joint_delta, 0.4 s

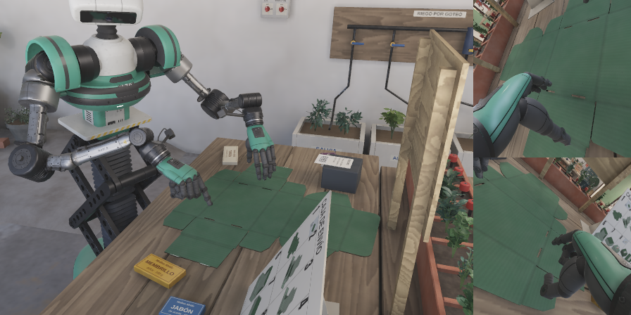R joints 32 33 -34 110 23 -67 26, 551 -118 836, 15 5 -99, 95 28 16, 41, tips 16 17 106, 21 103 125, 6 44 74, -10 41 66, -21 39 59. L joints 35 32 -25 101 43 -78 -4, 546 174 832, -4 5 -100, -85 53 6, 96, tips 15 12 123, 21 -106 124, 4 -106 125, -13 -107 122, -28 -104 102. Torso joints 231. Base. Camera 1289 -780 1406, -60 69 -41, 76 65 0

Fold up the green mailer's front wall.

R612461492319602520378501t500500500i500503499m500500500r500500500l501500500 L501499513498407473631499t500500500m500500500 B500500500
